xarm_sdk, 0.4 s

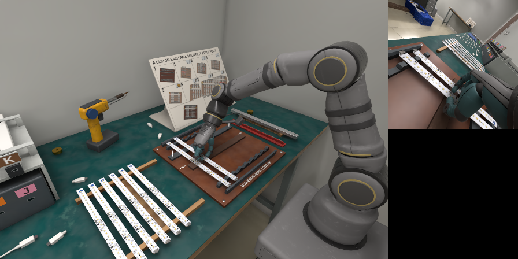R 428 127 11, -9 0 -100, 0 100 0, 5, tips 15 26 90, 15 50 92, 5 38 53. Base. Camera 61 520 450, 62 -59 -52, -68 -74 2
arm.set_servo_cartesian([428.3, 127.3, 10.6, 180.0, -5.0, 179.8])
arm.set_gripper_position(56)
arm.move_thumb(14.7, 25.9, 90.5)
arm.move_index(15.2, 50.1, 91.8)
arm.move_middle(5.4, 37.6, 52.7)
base.move(0.0, 0.0, 0.0)

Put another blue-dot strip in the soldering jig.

arm.set_servo_cartesian([428.4, 127.9, 5.1, 180.0, -5.0, 179.8])
arm.set_gripper_position(0)
arm.move_thumb(15.0, 30.9, 88.4)
arm.move_index(16.0, 45.3, 89.5)
arm.move_middle(5.4, 37.6, 52.6)
